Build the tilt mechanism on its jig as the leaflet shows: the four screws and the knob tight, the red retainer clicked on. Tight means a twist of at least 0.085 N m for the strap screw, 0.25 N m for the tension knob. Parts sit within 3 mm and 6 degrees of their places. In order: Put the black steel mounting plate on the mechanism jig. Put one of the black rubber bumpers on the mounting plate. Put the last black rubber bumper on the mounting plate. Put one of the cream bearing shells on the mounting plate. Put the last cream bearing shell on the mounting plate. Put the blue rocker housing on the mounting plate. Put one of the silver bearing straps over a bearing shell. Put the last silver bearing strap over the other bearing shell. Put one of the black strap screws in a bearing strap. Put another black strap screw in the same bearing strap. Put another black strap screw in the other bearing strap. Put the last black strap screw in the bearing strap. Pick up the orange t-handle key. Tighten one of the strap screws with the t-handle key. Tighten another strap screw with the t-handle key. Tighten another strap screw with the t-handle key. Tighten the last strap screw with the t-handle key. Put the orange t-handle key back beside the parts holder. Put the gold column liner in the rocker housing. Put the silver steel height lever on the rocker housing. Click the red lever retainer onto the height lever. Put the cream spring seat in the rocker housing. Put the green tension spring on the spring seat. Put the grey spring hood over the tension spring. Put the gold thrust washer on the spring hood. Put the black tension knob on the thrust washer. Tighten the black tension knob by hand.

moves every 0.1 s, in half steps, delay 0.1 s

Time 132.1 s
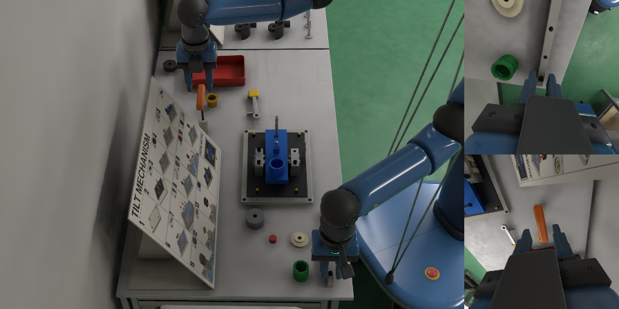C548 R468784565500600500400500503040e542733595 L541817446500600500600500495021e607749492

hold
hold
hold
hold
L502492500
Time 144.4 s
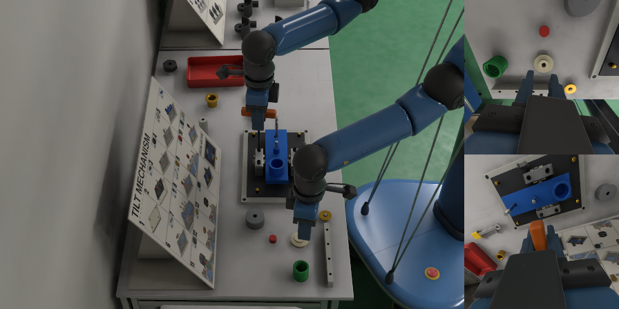C548 R505787534500600500463500407021e566731586 L529812471500600500523500597030e600731501

R500502500500610500500
R500502500500610500500
R500502500500612500500
R500502500500612500500
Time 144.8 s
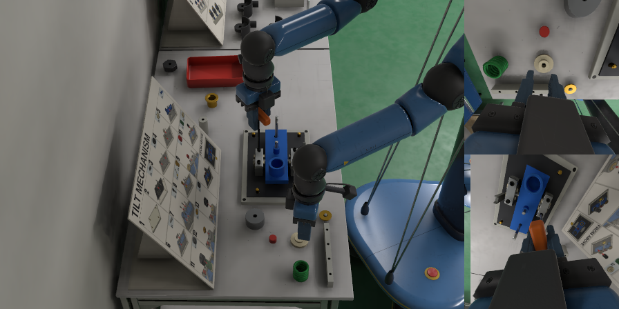C548 R505787534500600500410500457021e566731586 L529812471500600500523500597030e600731501

R500502500500610500500
R500502500498610500500
R500502500498610500500
R500502500500612500500
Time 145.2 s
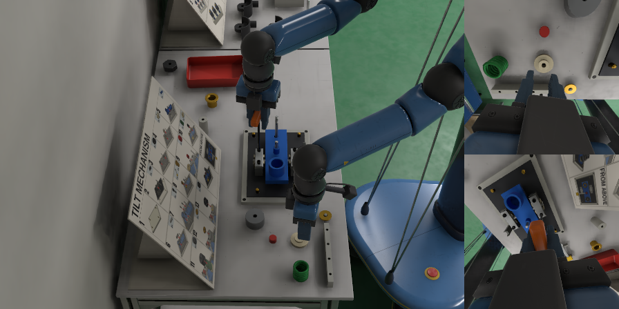C548 R505787534500600500413500549021e566731586 L529812471500600500523500597030e600731501

R500502500500612500500
R500502500498610500500
R500502500498610500500
R500502500500612500500
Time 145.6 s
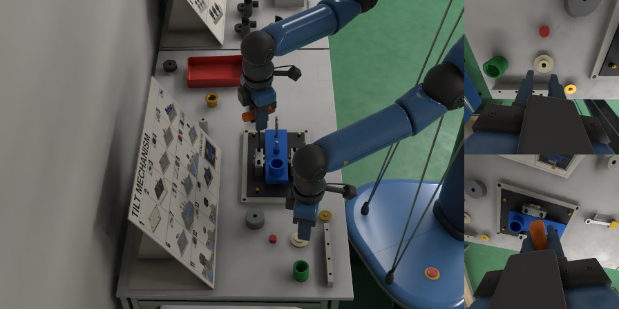C548 R505787534500600500469500595021e566731586 L529812471500600500523500597030e600731501

R500502500500610500500
R500502500498610500500
R500502500498612500500
R500502500500610500500
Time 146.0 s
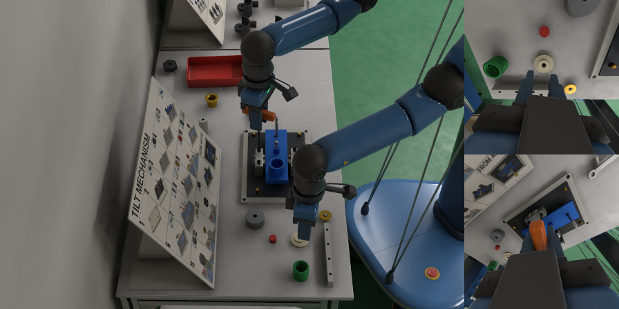C548 R505787534500600500560500580021e566731586 L529812471500600500523500597030e600731501

R500502500500610500500
R500502500500610500500
R500502500500610500500
R500502500500612500500
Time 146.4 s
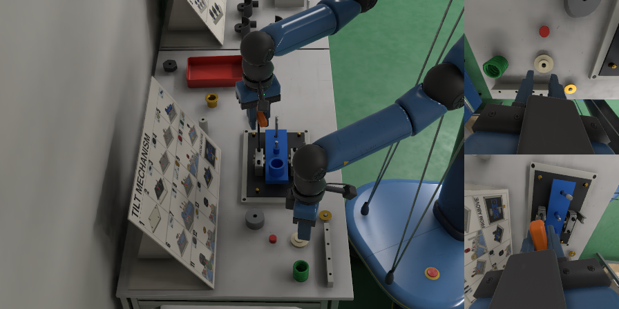C548 R505787534500600500598500518021e566730586 L529812471500600500523500597030e600731501

R500502500500612500500
R500502500500602500500
R500494500500562500500
R500488500500514502500
